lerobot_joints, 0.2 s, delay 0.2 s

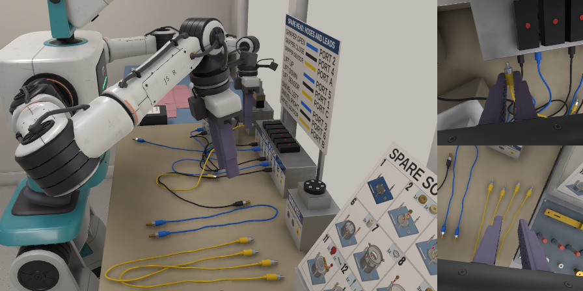R joints 116 75 -88 114 103 -102 27, 404 -349 1102, 19 5 -98, 25 -97 0, 27. L joints 88 36 -85 69 93 -89 34, 575 228 943, 0 -12 -99, 1 -99 12, 12. Torso joints 368. Base. Camera 270 -1067 1497, 14 89 -43, 99 -15 1
{"right_j1.pos": 116.2, "right_j2.pos": 74.9, "right_j3.pos": -87.8, "right_j4.pos": 114.2, "right_j5.pos": 102.7, "right_j6.pos": -101.8, "right_j7.pos": 27.0, "right_grip.pos": 21, "left_j1.pos": 88.1, "left_j2.pos": 35.7, "left_j3.pos": -85.2, "left_j4.pos": 68.9, "left_j5.pos": 93.0, "left_j6.pos": -89.1, "left_j7.pos": 33.6, "left_grip.pos": 9, "t1.pos": 368.4, "forward.pos": 0.0, "left.pos": 0.0, "turn_left.pos": 0.0}

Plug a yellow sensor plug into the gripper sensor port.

{"right_j1.pos": 116.3, "right_j2.pos": 74.8, "right_j3.pos": -87.8, "right_j4.pos": 114.1, "right_j5.pos": 102.7, "right_j6.pos": -101.8, "right_j7.pos": 27.0, "right_grip.pos": 21, "left_j1.pos": 90.6, "left_j2.pos": 39.8, "left_j3.pos": -83.3, "left_j4.pos": 66.2, "left_j5.pos": 93.7, "left_j6.pos": -93.6, "left_j7.pos": 26.9, "left_grip.pos": 0, "t1.pos": 368.3, "forward.pos": 0.0, "left.pos": 0.0, "turn_left.pos": 0.0}
